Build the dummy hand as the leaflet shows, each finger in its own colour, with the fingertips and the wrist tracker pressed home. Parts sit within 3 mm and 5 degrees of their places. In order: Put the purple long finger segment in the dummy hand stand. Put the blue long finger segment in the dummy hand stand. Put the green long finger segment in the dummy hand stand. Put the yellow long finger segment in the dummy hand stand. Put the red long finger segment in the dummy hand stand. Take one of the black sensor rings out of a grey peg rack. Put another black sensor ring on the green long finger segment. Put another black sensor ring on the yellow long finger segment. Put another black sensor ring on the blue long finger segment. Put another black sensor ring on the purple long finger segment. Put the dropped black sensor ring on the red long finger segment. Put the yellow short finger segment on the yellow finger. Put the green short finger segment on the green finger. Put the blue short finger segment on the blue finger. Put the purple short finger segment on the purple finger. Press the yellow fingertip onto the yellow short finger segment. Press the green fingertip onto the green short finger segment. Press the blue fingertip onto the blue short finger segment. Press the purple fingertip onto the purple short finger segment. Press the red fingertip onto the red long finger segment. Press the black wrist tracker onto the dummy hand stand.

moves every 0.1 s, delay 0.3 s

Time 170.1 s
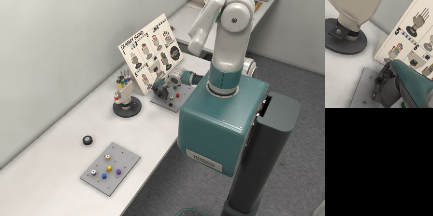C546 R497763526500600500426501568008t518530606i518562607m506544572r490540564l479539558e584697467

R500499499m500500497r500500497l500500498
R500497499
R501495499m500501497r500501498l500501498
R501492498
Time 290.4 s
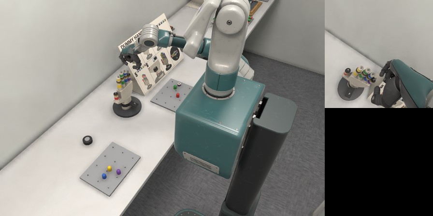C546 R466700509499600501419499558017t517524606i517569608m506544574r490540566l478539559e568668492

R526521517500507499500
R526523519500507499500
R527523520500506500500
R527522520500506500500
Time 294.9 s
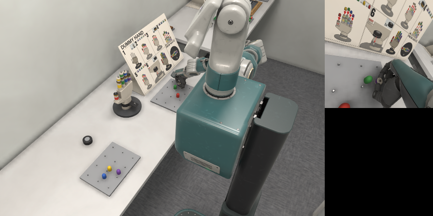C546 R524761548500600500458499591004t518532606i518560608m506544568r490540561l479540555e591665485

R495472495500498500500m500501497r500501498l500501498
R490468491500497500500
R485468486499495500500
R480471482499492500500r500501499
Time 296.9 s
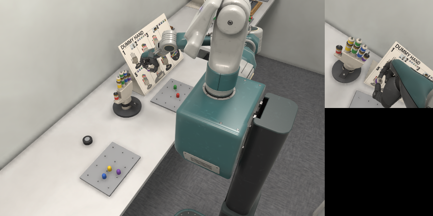C546 R483711518499600499420500560005t518532606i518560608m506545563r490542556l478542551e585654491

R468491502
R472494504
R479499504
R487505502
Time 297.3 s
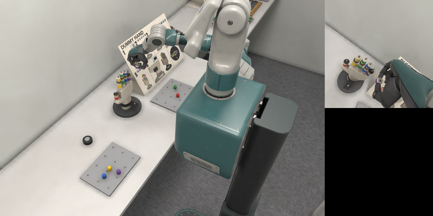C546 R471704514500600498415501553005t518532606i518560608m506545563r490542556l478542551e572665492

R494508500
R498507499
R500506499
R501506499
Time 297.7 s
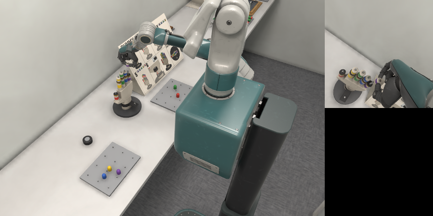C546 R460703516500600498415501553005t518532606i518560608m506545563r490542556l478542551e562670492

R500505499
R500504499
R500503499
hold
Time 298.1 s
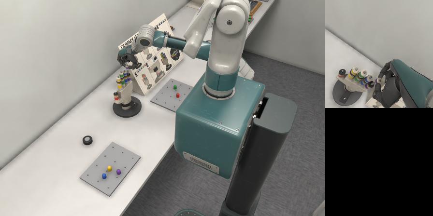C546 R459706516500600498415501553005t518532606i518560608m506545563r490542556l478542551e561672492

hold
hold
R501500498501499500500
R501501497
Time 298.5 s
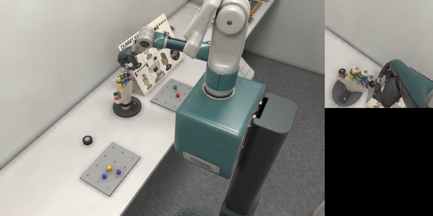C546 R459708516499600498415500553005t518532606i518560608m506545563r490542556l478542551e561672491

R500501497501499501500
R500501498
hold
R500500499
R500501498
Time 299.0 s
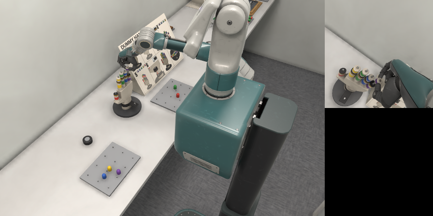C546 R459708516499600499415500552005t518532606i518560608m506545563r490542556l478542551e562672491

hold
R500501498
R500501498
R500502499
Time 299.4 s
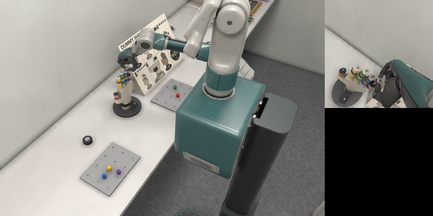C546 R459709516499600499415499552005t518532606i518560608m506545563r490542556l478542551e562673491

R500503499
R501503498
R501503498
R500503498
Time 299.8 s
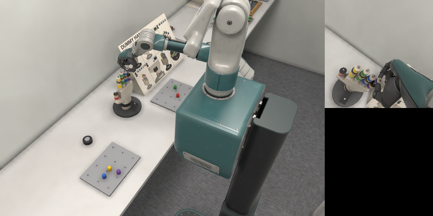C546 R459710516499600499415499552005t518532606i518560608m506545563r490542556l478542551e562673491

R500504498
R501504498
R501503498
R500502499
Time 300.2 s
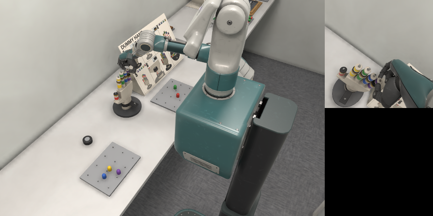C546 R459711516499600499415499552005t518532606i518560608m506545563r490542556l478542551e562673491

R500502499
Rt500502499i501493497r499501500
hold
hold
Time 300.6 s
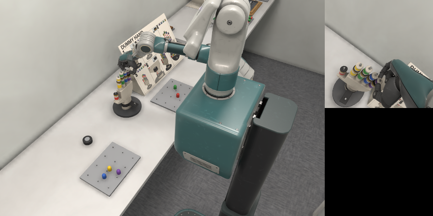C546 R459713516499600499415499552005t518532606i518560608m506545563r490542556l478542551e562674490

Rt500501499i501497498
Rt500500499i500501500r501500500
Rt500499500
Rt500498500i500502500
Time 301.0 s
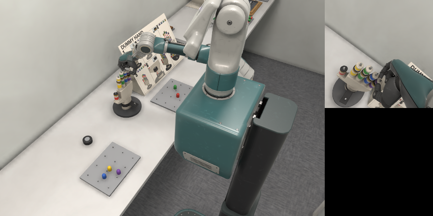C546 R459714516499600499415499552005t518532607i518560608m506545563r490543556l478542551e562674490

Rt500497501i500502500
Rt500497501i500503500
Rt499493501i499508499m500499504r500498503l500498502
Rt499495500m500498507r499499504l501497503
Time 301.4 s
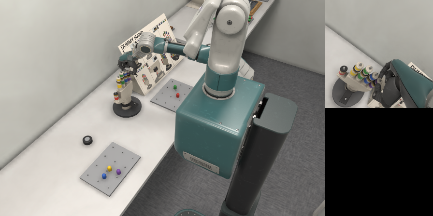C546 R459714516499600499415499552007t518531606i518561609m506545563r491543556l478542551e562674490

Rt499497499m500498508r499499503l500498505
Ri500501500m500500506r500499506
Rm500501504r500499505l500500502
Rm500501503r500499505l501500502
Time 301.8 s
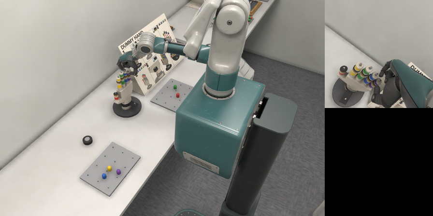C546 R459714516499600499415499552015t517526607i518567608m506544565r491541558l478540552e562674490

hold
Rl500500502
Rl500500502
R501498498
